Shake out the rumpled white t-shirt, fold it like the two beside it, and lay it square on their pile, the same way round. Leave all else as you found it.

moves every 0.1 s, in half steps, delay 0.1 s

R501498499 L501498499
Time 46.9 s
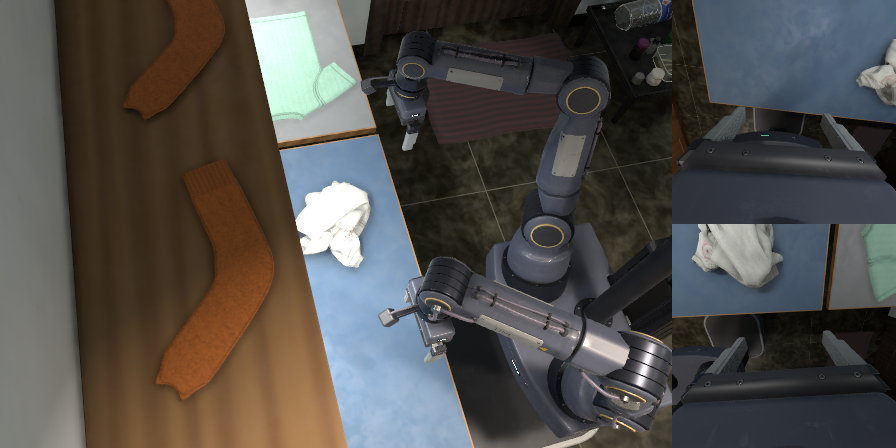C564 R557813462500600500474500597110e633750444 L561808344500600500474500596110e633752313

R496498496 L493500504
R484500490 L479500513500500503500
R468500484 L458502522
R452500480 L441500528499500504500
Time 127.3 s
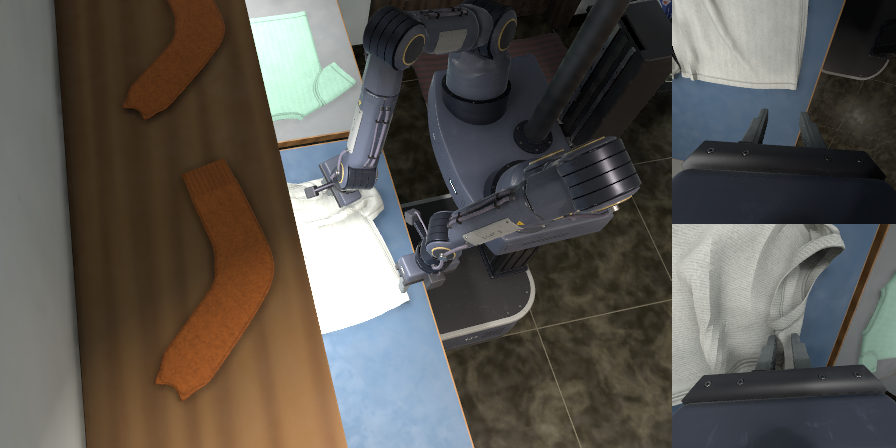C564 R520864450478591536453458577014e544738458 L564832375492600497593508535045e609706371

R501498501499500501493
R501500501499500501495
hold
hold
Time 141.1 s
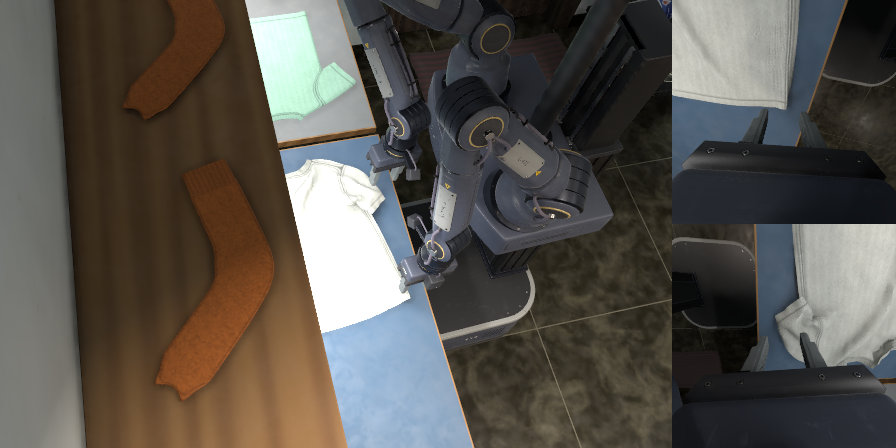C564 R552849447488599495408487463045e526739500 L567852382488599496593513534045e569718403

R504504499499500501500 L501502501499500501500
L503500500
hold
hold
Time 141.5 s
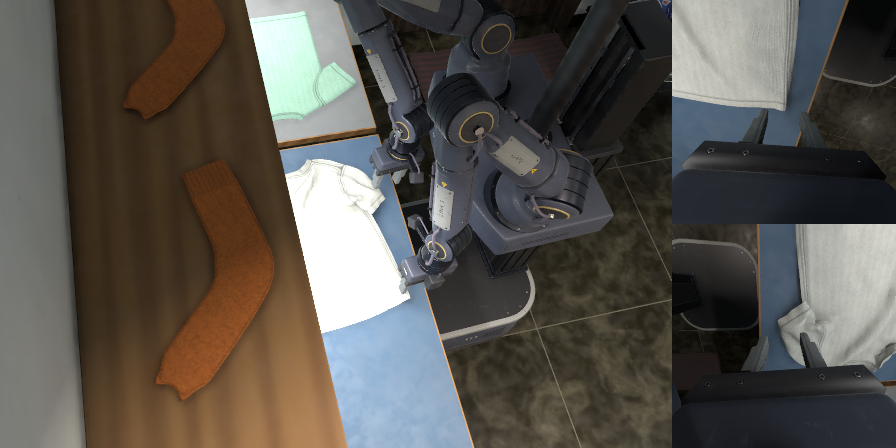C564 R553850446488599494408486463045e526741497 L567853382487599495593514534045e567720407

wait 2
R501506501 L500504500
R499516501 L500512500
R497526503 L500520500
R496532504 L499526501
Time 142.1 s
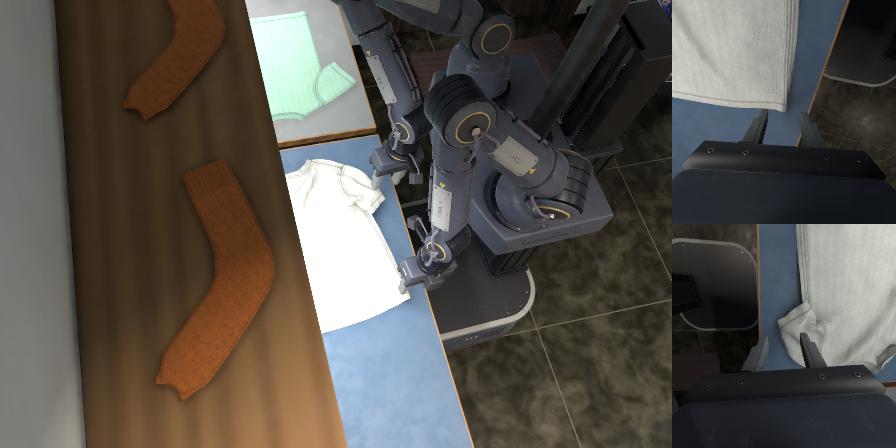C564 R553852447488599494408486463045e525742497 L567855382487599495593514534045e565722408

R494534506 L499528501
R493534504 L499528501
R496534504e487536496 L499526501
R497534503e489536494 L500526503
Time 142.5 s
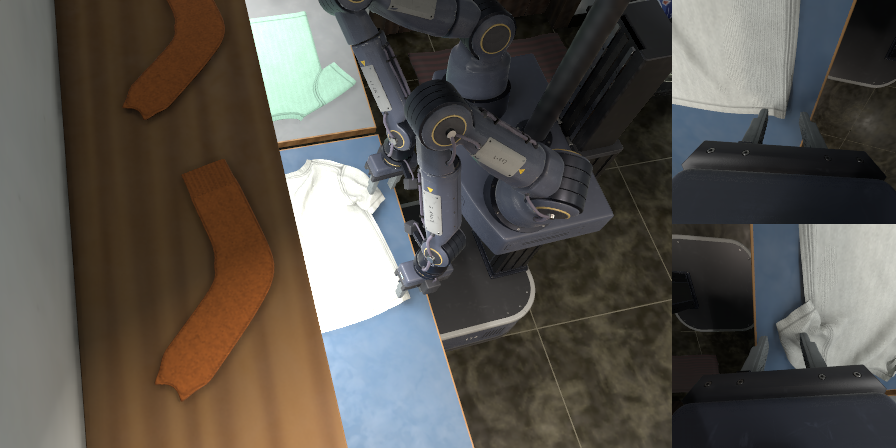C564 R551859447488599494408486463045e522748495 L566861382487599495593514534045e558731411

R499528501e492528494 L500522503
R500518500e494520497 L501514501
R501508501 L501506501
R501502501
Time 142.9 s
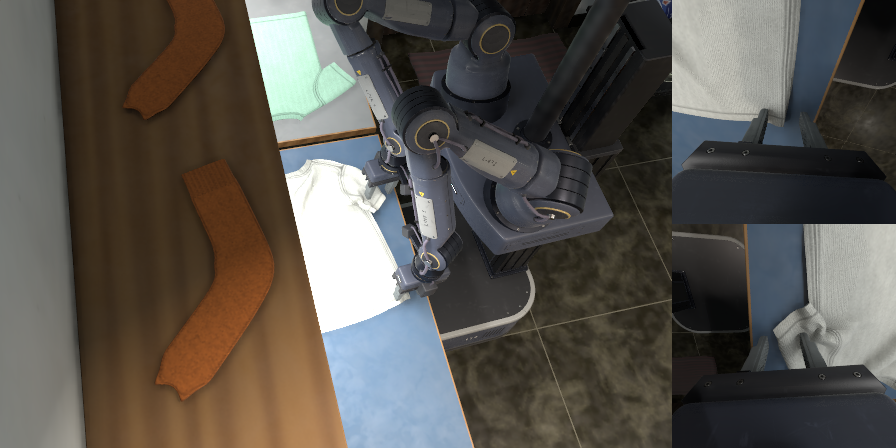C564 R550866447488599494408486463045e520755494 L566866383487599495593514534045e554737413

hold
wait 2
R501500501500500500497 L501502501500500500497
hold
hold
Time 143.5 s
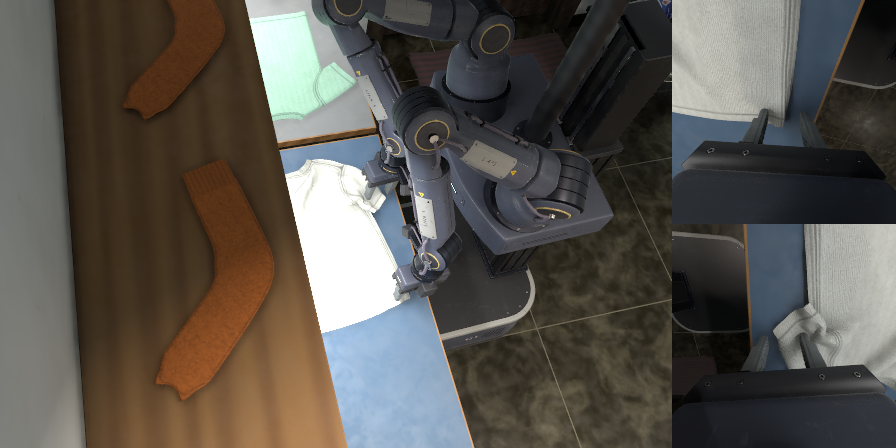C564 R550866447488599494408487463045e520755494 L566866383488599495593513534043e554737413

R501500501501500501497 L500500500501500501497
hold
R500500500500500500497 L500500500499500501497
hold
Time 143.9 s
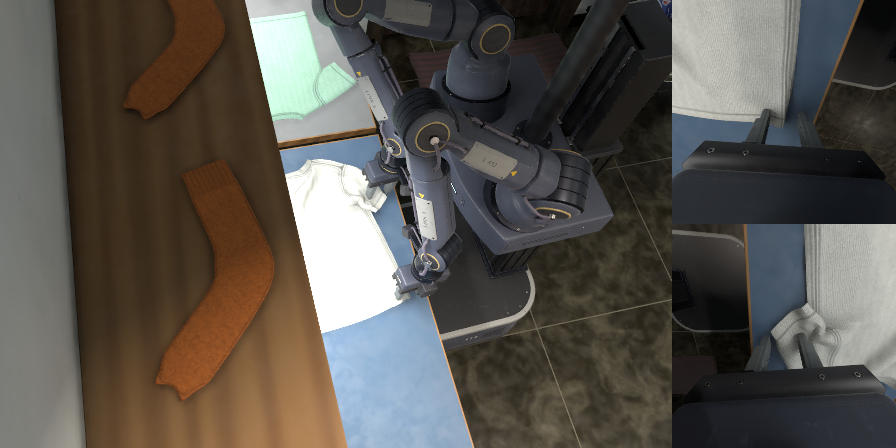C564 R551866448488599495408487463036e520755494 L566866383487599496593513534036e554737412

R500500500499500501497 L503500500500500500497
hold
R503500500500500500497 L503500500500500500497
hold
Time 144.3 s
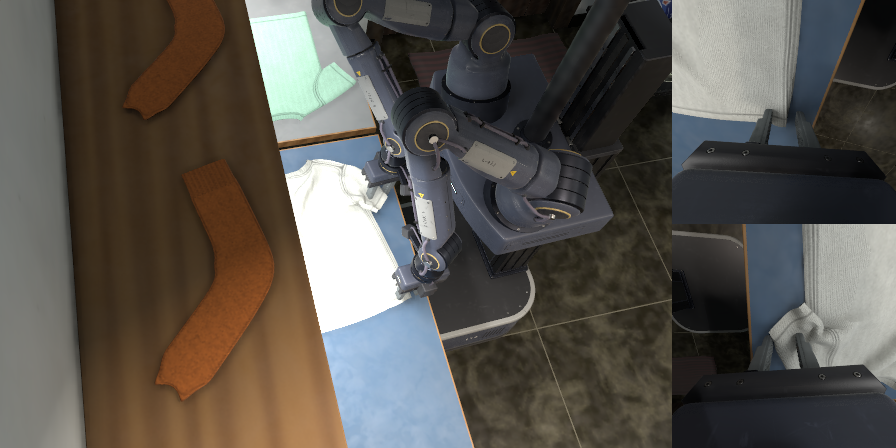C564 R550866448487599494408486463030e520755494 L566866383487599495593513534030e554737412

R503498500500500500497 L501500501500500500497
hold
R501500501500500500497 L503498500500500500497
R501500501
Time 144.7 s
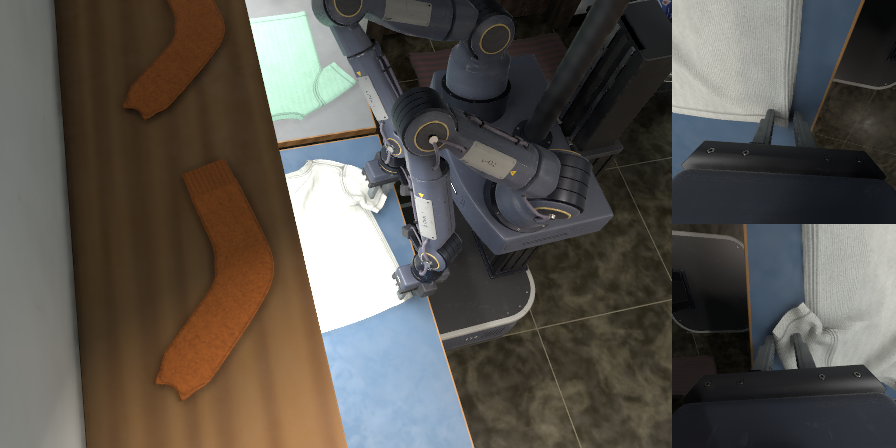C564 R550866448488599494408486463024e520755494 L566866383488599495593513534024e554737412

R501500501500500500497 L500500500500500500497
L500500500
R501498501500500500497 L501500501499500501497
hold
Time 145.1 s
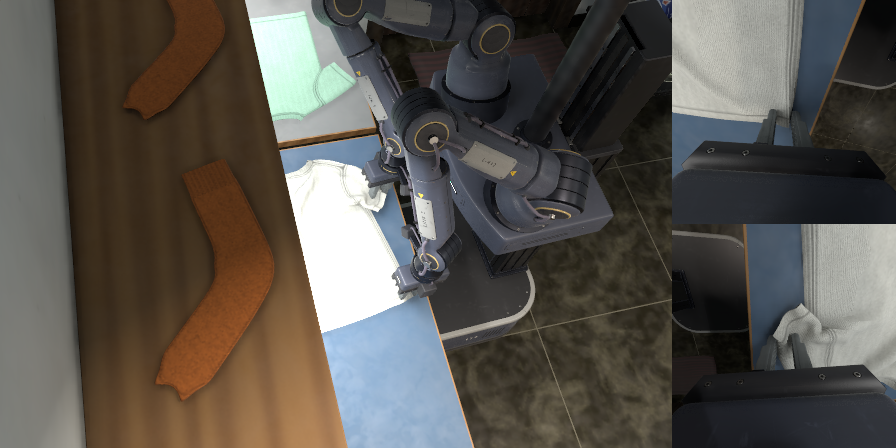C564 R550866448488599494408486463018e520755494 L566866383487599495593513534018e554737412

R503500500500500500497 L503498500500500500497
hold
R501500499500500500497 L501500501500500500497
L501500501
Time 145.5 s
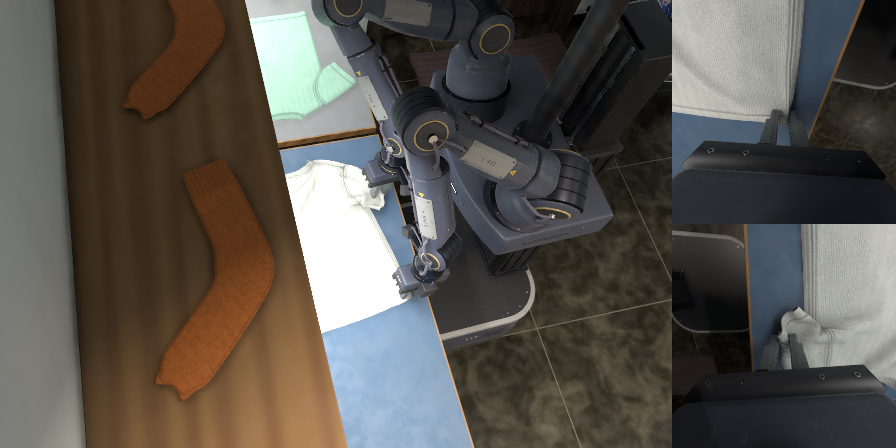C564 R550866448488599494408487463012e520755494 L566866383487599495593514534012e554737413

R501500501500500500497 L501498501500500500497
hold
R501500501500500500497 L503500500500500500497
hold
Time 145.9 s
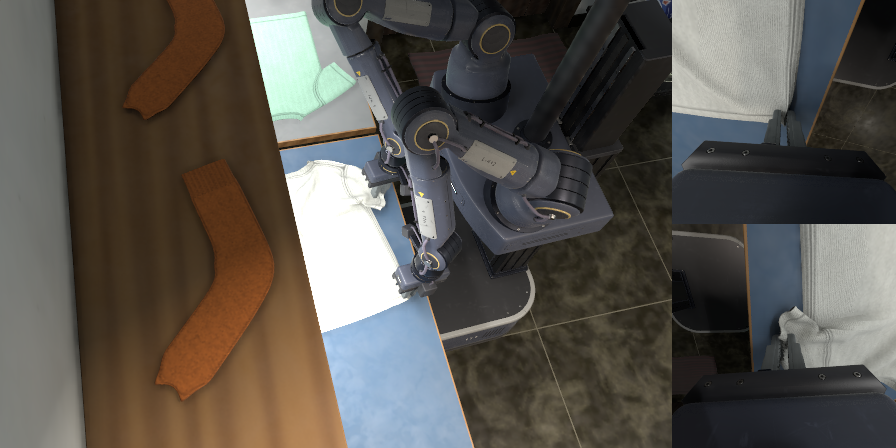C564 R550866448488599494408487463006e520755494 L566866383487599495593514534003e554737413

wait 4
R501500499500500500490
hold
R501500501
R501500501
hold
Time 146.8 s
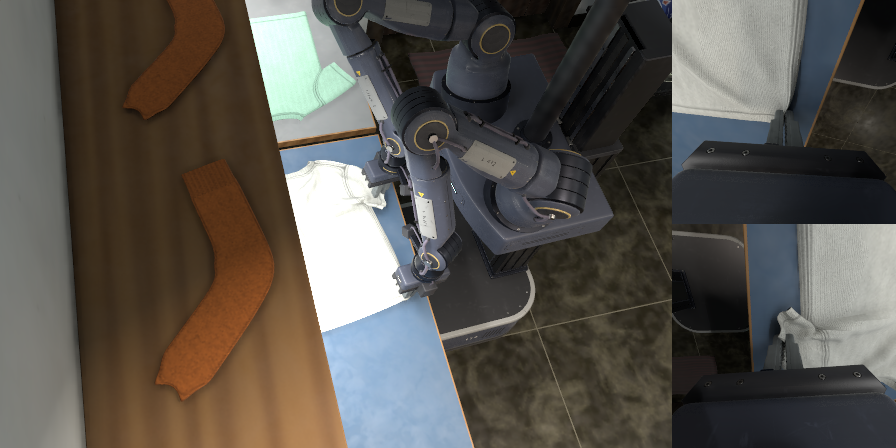C564 R550866448488599494408487463004e520755494 L566866383487599495593514534003e554737413

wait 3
R507498501501500499500 L507498501501500499500
R513496504501500496500 L514494503503500494500
R518492507503500492500 L524492507504500490500
R523490509504500487500 L530490507503500489500e513480479
